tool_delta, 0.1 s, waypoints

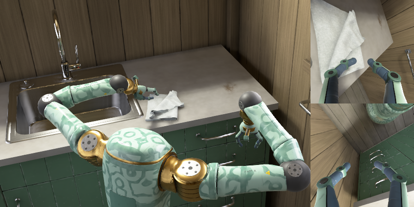R 236 862 1123, 3 99 10, -96 0 27, 36, tips 0 -24 97, 0 23 97. L -65 851 1449, 70 58 42, 71 -65 -27, 16, tips 0 13 96, 0 -14 96. Camera 1856, -4 52 85, 100 7 0

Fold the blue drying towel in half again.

R500500500500500500501t500501499i500500499 L511513526502492534501t500500500i500499500
